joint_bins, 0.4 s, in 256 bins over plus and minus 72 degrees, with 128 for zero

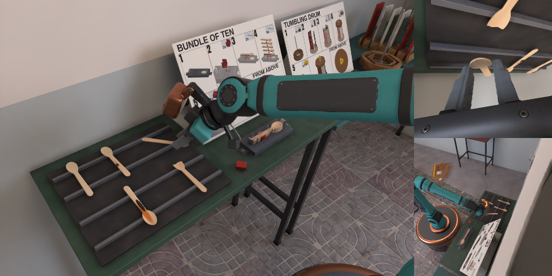R joints -22 -9 123 29 30 -42, 602 281 75, 47 45 -76, -70 72 0, 26. Camera 42 538 618, 64 -39 -65, -49 -87 4

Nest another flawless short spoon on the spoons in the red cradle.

153 129 127 149 160 71 57
